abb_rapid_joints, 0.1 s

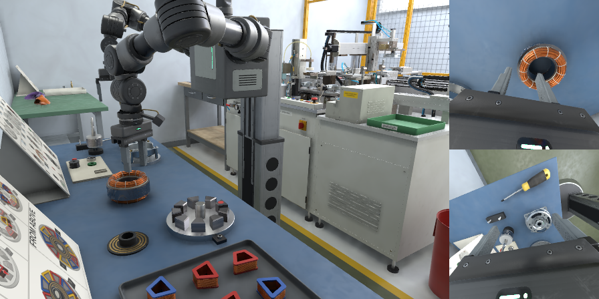R joints 121 39 -119 126 -70 14 83, 440 -270 200, 0 0 -100, -100 0 0, 110. L joints 101 41 -117 115 -69 -1 107, 466 291 82, 0 0 -100, 82 58 0, 51. Torso joints 794. Base. Camera 596 1175 390, -40 -87 -30, -91 42 -1
T_ROB_R: MoveAbsJ [120.7,38.9,-119.1,125.6,-69.5,14.1,83.2], vmax, fine, tool0;
T_ROB_R: g_MoveTo 110.0;
T_ROB_L: MoveAbsJ [100.9,41.1,-117.0,114.9,-68.6,-0.6,107.1], vmax, fine, tool0;
T_ROB_L: g_MoveTo 50.5;
Set_torso [793.8];
Set_base [0.0,0.0,0.0];

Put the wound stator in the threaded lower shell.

T_ROB_R: MoveAbsJ [120.7,38.8,-119.0,125.5,-69.5,14.1,83.3], vmax, fine, tool0;
T_ROB_L: MoveAbsJ [99.4,41.5,-117.4,115.0,-67.8,-2.3,106.7], vmax, fine, tool0;
Set_base [0.1,0.0,0.0];
